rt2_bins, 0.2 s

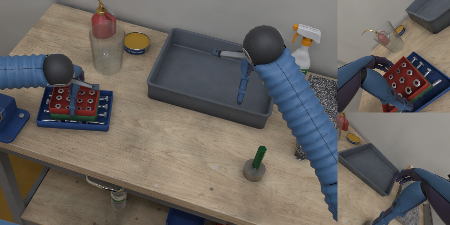R 787 -223 279, 0 0 -100, 100 0 0, 116, tips 15 -27 139, 23 111 142, 6 111 142, -11 111 137. L 741 259 68, 0 0 -100, -96 -28 0, 110, tips 15 18 142, 23 -108 143, 6 -108 142, -11 -107 138. Camera -94 -223 1105, 64 14 -75, 31 -95 8

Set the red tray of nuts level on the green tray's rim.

0 128 128 128 128 128 128 0 128 128 128 128 128 128 128 128 128 128 128 128 128 128 135 128 128 128 7 128 129 127 128 127 128 128 127 128 128 127 128
